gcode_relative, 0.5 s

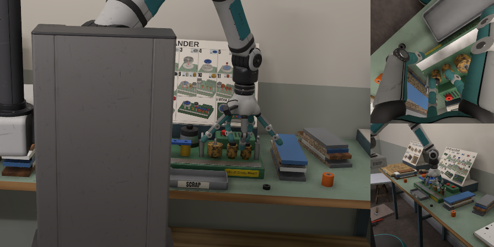R 401 -396 81, 0 -1 -100, 100 -9 0, 61, tips 0 -38 147, 112 -36 130, 23 31 147, -22 31 147, -111 -36 130. Base. Camera -1178 -19 646, 94 -12 -31, -11 -99 5

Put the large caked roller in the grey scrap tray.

G91 G1 X65.7 Y55.4 Z-12.2 A0.0 B0.1 C-2.4 S60.3
